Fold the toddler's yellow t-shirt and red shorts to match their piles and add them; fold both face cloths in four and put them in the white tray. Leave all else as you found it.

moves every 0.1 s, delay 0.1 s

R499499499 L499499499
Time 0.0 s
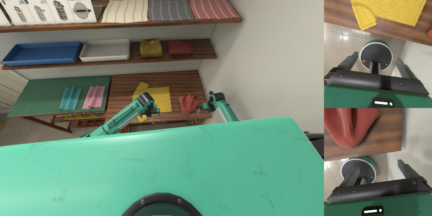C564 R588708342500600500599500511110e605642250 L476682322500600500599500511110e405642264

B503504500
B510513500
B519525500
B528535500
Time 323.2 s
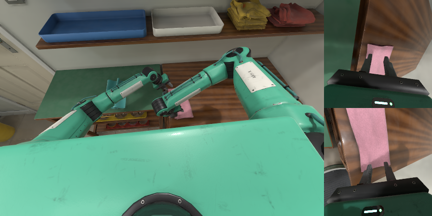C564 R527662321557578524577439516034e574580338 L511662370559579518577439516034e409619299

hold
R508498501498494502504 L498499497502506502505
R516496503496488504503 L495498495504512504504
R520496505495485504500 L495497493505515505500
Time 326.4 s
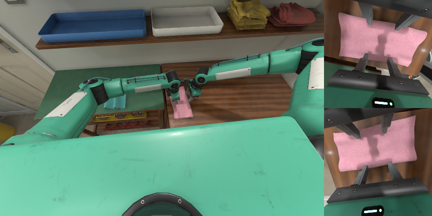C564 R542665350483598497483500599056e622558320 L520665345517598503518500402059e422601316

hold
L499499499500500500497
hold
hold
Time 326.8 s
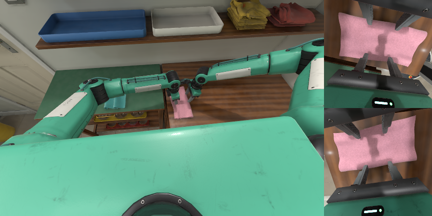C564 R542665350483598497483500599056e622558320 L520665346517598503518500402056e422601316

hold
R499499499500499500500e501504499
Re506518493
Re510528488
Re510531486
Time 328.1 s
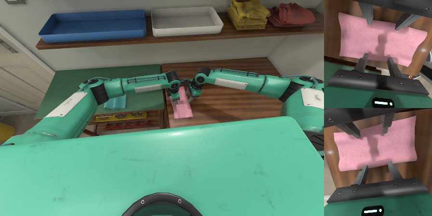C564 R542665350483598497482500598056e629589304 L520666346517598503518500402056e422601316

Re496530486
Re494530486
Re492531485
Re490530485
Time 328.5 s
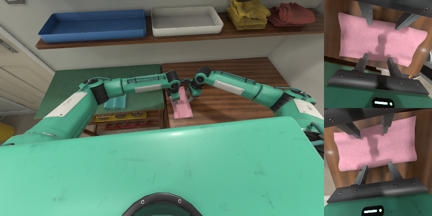C564 R542665350482598497482500598056e627601298 L520665346517598503518500402056e422601316

Re488531484
Re488527487
hold
hold
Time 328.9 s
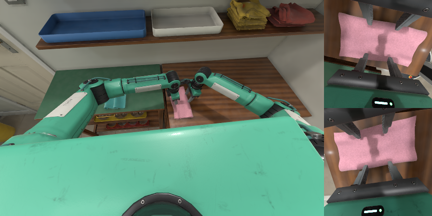C564 R542665350483598497482500598056e624611292 L520666346517598503518500402056e423601316

hold
R499505498500501500500 L500506500
R498512498 L500513500500501500500
R498516498500501500500 L500515500
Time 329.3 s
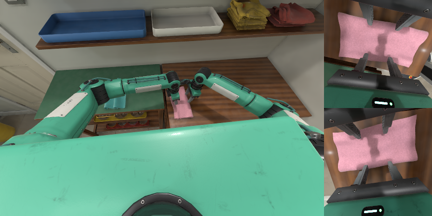C564 R542669350482598497483500599056e623612292 L520669346517599503517500401056e423602315

R498514498 L500513501500501500500
R499512498501501499500 L500511500500501500500
R499510499501502499500 L499510499e503501500
R499509499500501500500 L499509499500501500500
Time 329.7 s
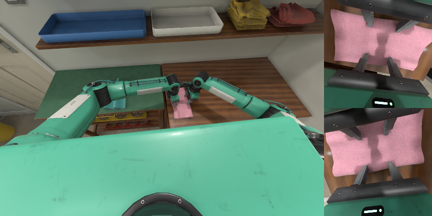C564 R542674349483599498485500599056e622614291 L521674346517599502516500401056e425604314

R499509500 L499508500
R500508499 L499506499
R500507499 L499505499
hold
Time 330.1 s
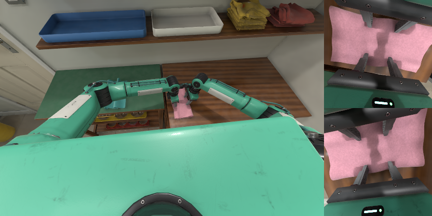C564 R542676350482598498485499599056e622615291 L521676347517599502515500401056e425604315

R500505499499501500493 L499505499500500500494
hold
hold
R500505498500500499500
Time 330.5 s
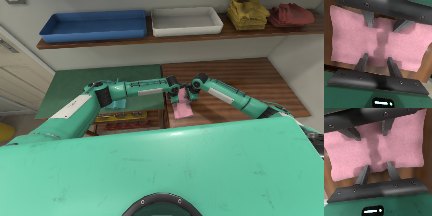C564 R542676351482598498485500599049e622615291 L521676347517598503515500401056e426604315

hold
hold
R500505498499500500494 L499505499500500500493
hold
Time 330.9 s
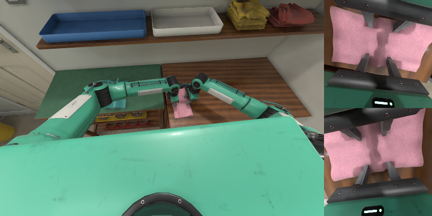C564 R542676351483598498485499599044e622615291 L521676347517598503515500401043e426604315

hold
hold
R500505498499500500493 L499505499500500500494
hold
R500505498499500499493 L498505499500500500493
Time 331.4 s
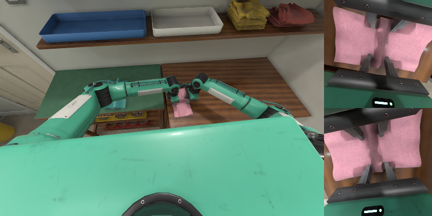C564 R542676351482598498485499599037e622615291 L521676347517598503515500401038e426604315

hold
R500505498500500500494 L498505499500500500493
hold
R500505498499500500493 L499505499500500500494
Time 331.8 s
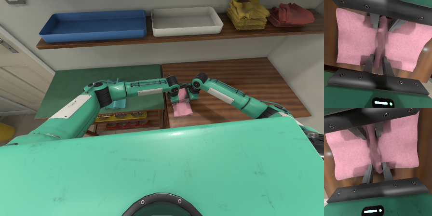C564 R542676351482598498485499599026e622615291 L521676347517598503515500401025e425604315

hold
R500505498499500499492 L498505499499499500492
hold
R501506498500500499494 L498505499500500500495
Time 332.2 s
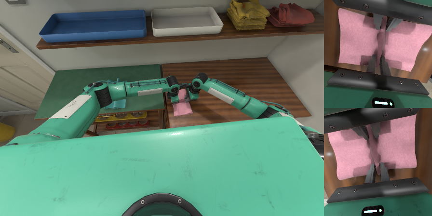C564 R542676351483598498485499599014e622615292 L521676347518598502515500401013e425604315

hold
R501506498499500500495 L498505499500500501495
R501506498499501500495 L498505499500500501495
R501506498499501499495
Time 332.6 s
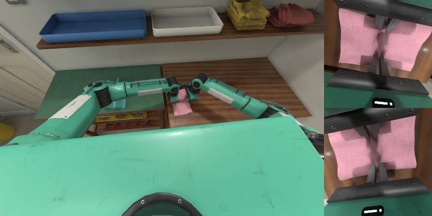C564 R542676351482598498485499599009e622615291 L521676347518598503515500401008e425604315

R501506498499500499495
hold
hold
hold
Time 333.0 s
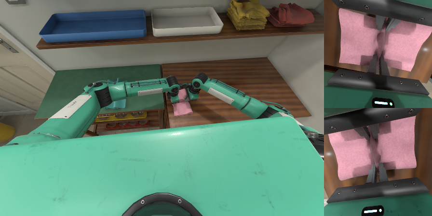C564 R542676351482598498485499599008e622615292 L521676347518598503515500401008e425604315

hold
R501491499502500500500 L498491500502500501500
R501477499504500500500 L498477500504500501500
R501467500505500500500 L499466500505500501500
R501463500505500501500 L498462499506500501500
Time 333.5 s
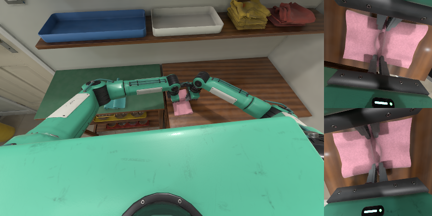C564 R542668350482598503485494599008e624612290 L521667346517598507515505401008e423601316

R500463499506500501500 L498463499506500501500
R500464499506500500500 L498464499506500501500
R499464500506500500500 L498465500506500501500e497481508
R499464500506500501500 L498465500506500501500e498480508
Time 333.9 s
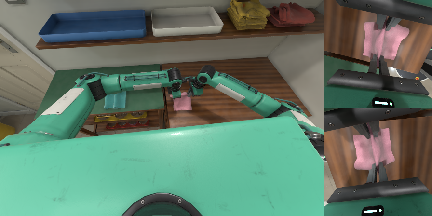C564 R542653350481598511485486598008e628607291 L521652347516597516515514402008e421594319

R499464500506500501500 L499466500505500501500e499481508
R500466500505500501500 L499468500505500501500
R500478500503500500500 L499480500
R500491500502500500500
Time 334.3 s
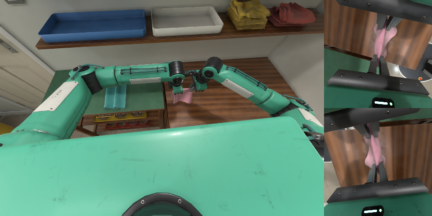C564 R542640350480596517485480597008e630603292 L521640347515596522514520403008e420587322

hold
L499500499
hold
L499500499501500500500
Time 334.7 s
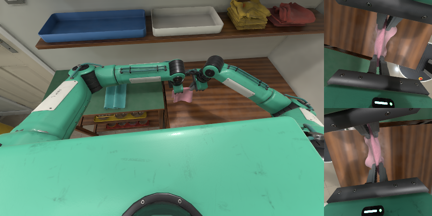C564 R542640350480596518486479597008e630603292 L521640347515596522514520403008e421587322

hold
hold
hold
hold
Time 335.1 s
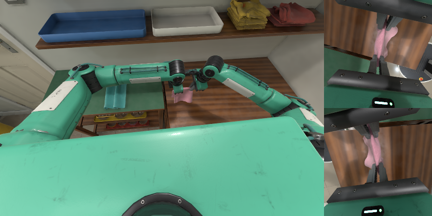C564 R542640350480596518486479597008e630603292 L521640347515596523515520403008e420587322

hold
hold
hold
hold
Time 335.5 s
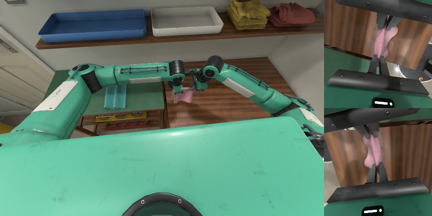C564 R542640350480596518486479597008e630603292 L521640347515596523515520403008e420587322

hold
hold
hold
hold
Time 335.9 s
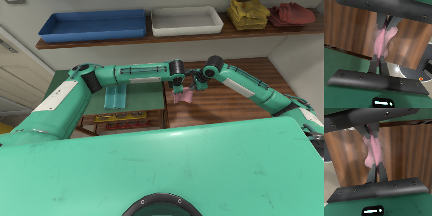C564 R542640350480596517486479597008e630603292 L521640347515596523515520403008e420587322

hold
hold
hold
hold
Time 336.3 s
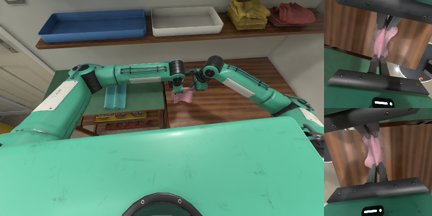C564 R542640350480596517485479597008e630603292 L521640347515596523515520403008e420587322

hold
hold
hold
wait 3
R504479502507500500500 L504477503506500501500
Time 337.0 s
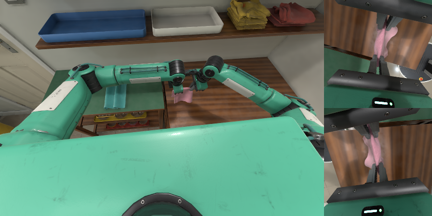C564 R542640350480596518485479597008e630603292 L521640347515596523515520403008e420587322

R510458506513501501500 L510456507513500502500
R513448508515501502500 L513446508516501502500
R512449508515501502500 L513449507516501502500
R511452509516500502500 L511452509515500502500
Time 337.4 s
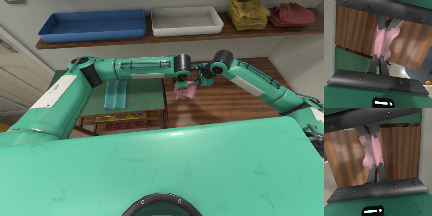C564 R546624353478592533487463592008e636595290 L525623350513591539513537408008e426576326

R511453510516500502500 L511455510515501502500e516467507
R511455510516501502500 L510456511515501502500e515469505
R510457511516501502500e509487492 L509456511516501502500e513471503
R509459512516501501500 L508456513516501502500
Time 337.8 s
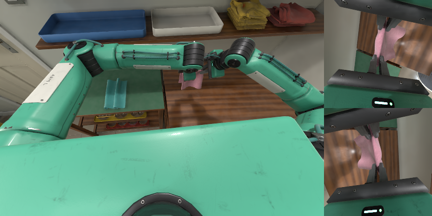C564 R551605358476581553489443582008e642588286 L530605355511581557511556418008e432563328

R509461512515501501500 L508458513515501502500
R508460513516501502500 L508460514515500501500
R507461513516501502500 L508463513516500501500
R507463513516501502500 L507464513516501502500
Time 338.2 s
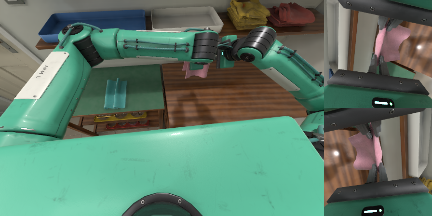C564 R555588364475567570492427568008e645583284 L534587361509567573509573432007e437552328

R507464514516500502500 L506464513516501502500
R506466515516500502500 L505467513515501502500e509476498
R505467516516501502500 L505468514516501502500
R505468515516501502500 L505469516516501501500
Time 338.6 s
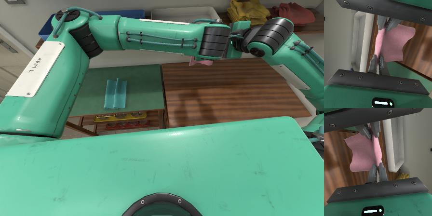C564 R558573370474550583494414550007e647580282 L537573368509549586505586450007e440542328

R504469515516501502500 L504471517515500501500
R503471515516501502500 L502472516515500502500
R503473516516501502500 L502473515516501502500
R503475517515501501500 L501474516515501501500
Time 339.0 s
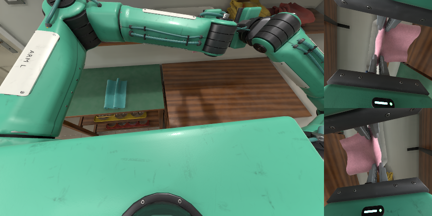C564 R560561377474529592498405530007e646582282 L539561375508529595503595470007e442537327

R502475517514501501500 L500475518514500501500
R501477518514500501500 L499476520513500501500
R500479519514500501500 L500479521513500501500e504491498
R500481521513500501500 L499481522513500501500
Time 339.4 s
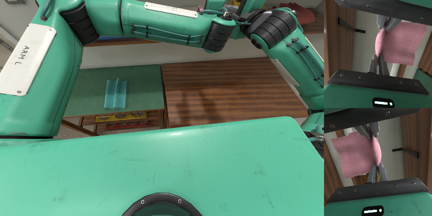C564 R561551387474508596499400508007e643587285 L540551385508508599501600492007e443533326

R499482520512500501500 L499484520512500501500
R499489512508500501500 L499490512508500501500
R499495503
R499498498502500500500
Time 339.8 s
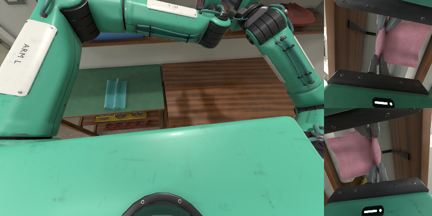C564 R561547392474498596501400498007e639590288 L540546391508497600499600503007e444532325

R499498497
hold
hold
hold
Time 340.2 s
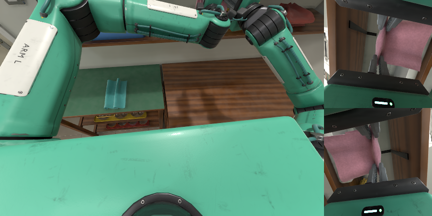C564 R561547392473497596500400497007e639591288 L540546391508497600499600503007e444532326

R498498499 L498500499
R498497498 L497500499
hold
hold
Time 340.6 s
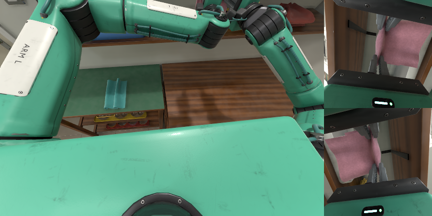C564 R561546392473497596501400497007e639591288 L539547391508497600499600503007e443532326

hold
hold
hold
hold
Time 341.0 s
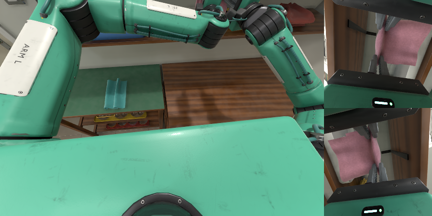C564 R561546392473497596501400497007e639591288 L539547391508497600499600503007e443532326

hold
R499498499
hold
hold
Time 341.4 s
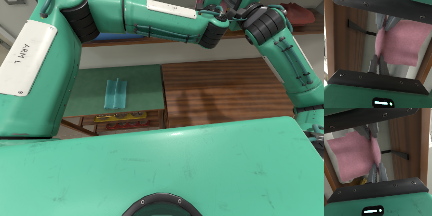C564 R561546393473497596500400497007e639591288 L539547391508497600499600503007e443532326

hold
hold
R498494504504500500500 L498493504503500500500
R498489511507500501500 L498489510506500500500
